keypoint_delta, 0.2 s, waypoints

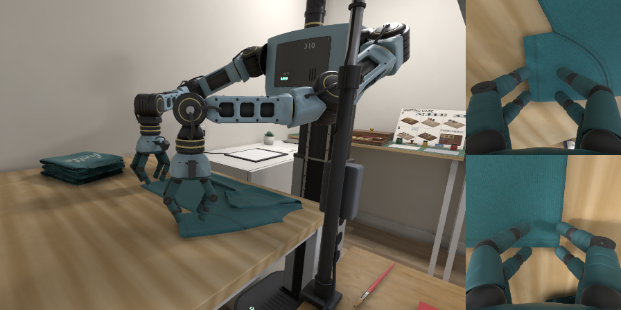R -244 241 766, 0 100 0, -68 0 -73, 31, tips 18 -23 131, 19 24 131, -19 24 131, -19 -24 131. L -85 240 522, 0 100 0, 97 0 25, 31, tips 18 24 131, 19 -24 131, -19 -24 131, -19 24 131. Base. Camera 1114, 1 21 98, 100 -4 0

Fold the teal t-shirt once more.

R500500500503500503497500497t500500500i500501500m500501500r500500500 L501500500504500501495500499t500500500i500500500m500500500r500500500 B500500500
